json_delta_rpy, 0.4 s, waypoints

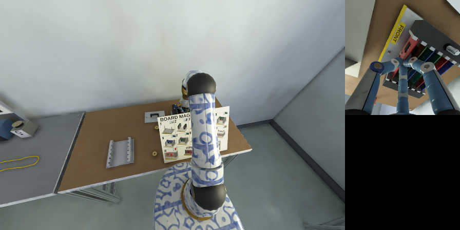R 573 -102 941, -2 0 -100, 100 -8 -2, 0, tips 0 -8 147, 6 5 146, -6 5 146. Base. Camera 16 132 1595, 64 -16 -75, -24 -97 0

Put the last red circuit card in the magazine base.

{"arm": {"position": {"x": 0.8, "y": -0.4, "z": -1.0}, "grip": 0.04, "thumb": {"thumb_x": 0.0, "thumb_y": -4.0, "thumb_z": -0.6}, "index": {"index_x": 2.8, "index_y": 1.4, "index_z": -0.5}, "middle": {"middle_x": -3.6, "middle_y": 2.3, "middle_z": 0.2}}, "base": {"forward": 0.1, "left": -0.1, "turn_left": 0.0}}
